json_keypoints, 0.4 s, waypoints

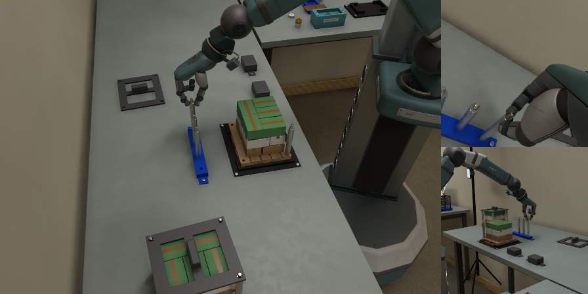R 324 -599 127, 11 3 -99, 23 -97 0, 2, tips 15 34 124, 16 58 125, 6 45 65. Base. Camera 1054 -329 769, -67 -18 -72, -25 97 -1
{"arm": {"points": [310.4, -602.3, 246.4, 321.4, -588.2, 127.2, 326.4, -609.8, 127.2], "thumb": [15.4, 34.3, 123.8], "index": [15.8, 58.2, 124.9], "middle": [6.1, 44.6, 64.9]}, "base": [0.0, 0.0, 0.000]}

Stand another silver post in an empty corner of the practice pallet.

{"arm": {"points": [289.4, -559.9, 313.1, 300.8, -547.1, 193.9, 305.2, -566.9, 193.9], "thumb": [16.3, 43.3, 120.9], "index": [17.1, 49.9, 121.9], "middle": [6.1, 44.6, 63.5]}}
